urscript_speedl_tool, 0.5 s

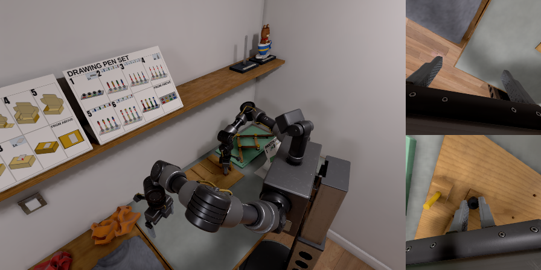R 114 1157 1141, 0 100 0, -12 0 -99, 20. L -197 841 545, 0 100 0, 49 0 87, 110. Base. Camera 1201, -2 59 80, 100 4 0

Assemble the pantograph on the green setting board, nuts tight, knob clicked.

speedl(in_tool([0.001, 0.002, -0.017, 0.00, 0.00, 0.00]), a=5) # right
rq_move(254) # right
speedl(in_tool([0.000, 0.000, 0.000, 0.00, 0.00, 0.00]), a=5) # left
rq_move(0) # left
set_base([0.000, 0.000, 0.000])
